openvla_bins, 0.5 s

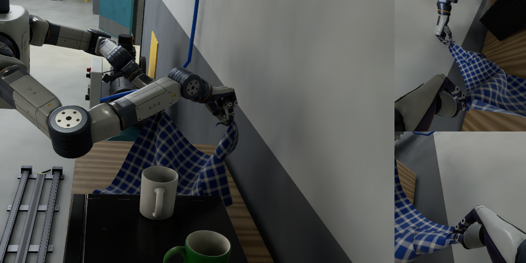R 88 -36 1435, 46 78 42, 42 -61 67, 0, tips 14 37 125, 25 48 125, 6 51 126, -11 43 56, -22 42 51. L -138 -65 1676, 26 86 43, -79 -6 60, 0, tips 14 -37 125, 25 -49 125, 6 -51 127, -10 -43 56, -22 -42 51. Base. Camera 860, 12 -92 -38

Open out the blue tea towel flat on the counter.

152 108 117 130 132 102 0 128 128 128 128 128 128 128 128 128 128 128 128 128 128 128 180 63 168 136 144 100 0 128 128 128 128 128 128 128 128 128 128 128 128 128 128 128 128 128 128
